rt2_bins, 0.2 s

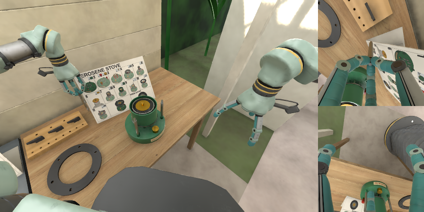R 440 -218 260, 0 0 -100, -69 72 0, 142, tips 0 -82 147, 71 40 147, -71 41 147. L 502 505 237, 0 0 -100, 58 81 0, 3, tips 0 8 146, 9 -5 146, -9 -5 146. Base. Camera 105 17 639, 68 14 -72, 20 -98 0

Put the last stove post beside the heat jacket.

0 128 128 128 128 128 128 0 128 128 128 128 128 128 128 128 128 142 95 130 128 128 128 250 128 128 128 128 128 128 128 128 128 128 128 128
